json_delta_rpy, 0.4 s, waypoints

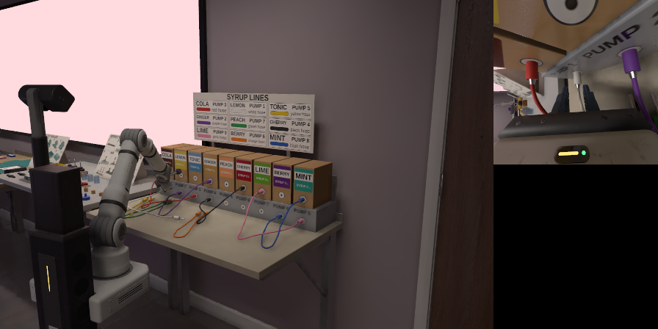R 754 272 68, 65 51 -56, -13 -65 -75, 27. Base. Camera -1031 -1123 639, 88 43 -20, 44 -90 0

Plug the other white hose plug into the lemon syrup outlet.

{"arm": {"position": {"x": -97.3, "y": -49.2, "z": 111.4}, "rotation": {"roll": -0.5, "pitch": 0.4, "yaw": -0.3}}, "base": {"forward": 0.1, "left": 0.0, "turn_left": 0.0}}
